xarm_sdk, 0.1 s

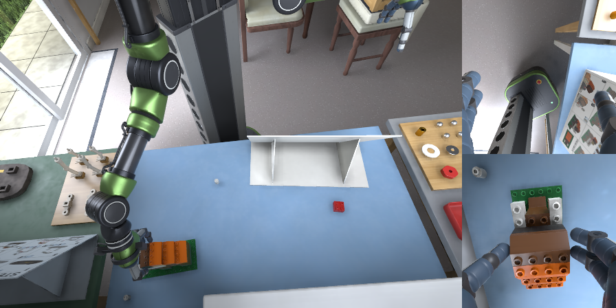R 346 -568 117, -1 0 -100, -88 48 0, 69, tips 0 -42 145, 12 44 146, -12 44 146. L 328 441 329, 0 0 -100, 82 -58 0, 126, tips 0 75 145, 12 -74 147, -12 -74 147. Base. Camera 634 -374 863, -46 24 -86, 60 79 -10
right.set_servo_cartesian([346.4, -568.1, 116.7, 179.7, -0.4, -118.8])
right.set_gripper_position(464)
right.move_thumb(0.0, -42.1, 144.6)
right.move_index(11.5, 43.8, 146.3)
right.move_middle(-11.5, 43.8, 146.5)
left.set_servo_cartesian([328.2, 440.7, 328.9, 180.0, 0.1, 54.8])
left.set_gripper_position(850)
left.move_thumb(0.0, 75.2, 145.4)
left.move_index(11.5, -74.1, 146.5)
left.move_middle(-11.5, -74.1, 146.5)
base.move(0.0, 0.0, 0.0)

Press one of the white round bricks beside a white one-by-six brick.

right.set_servo_cartesian([346.1, -568.5, 117.1, 179.8, -0.4, -118.8])
right.set_gripper_position(538)
right.move_thumb(0.0, -49.9, 145.5)
right.move_index(11.5, 47.7, 146.3)
right.move_middle(-11.5, 47.8, 146.4)
left.set_servo_cartesian([328.2, 441.0, 328.7, 179.9, 0.1, 54.8])
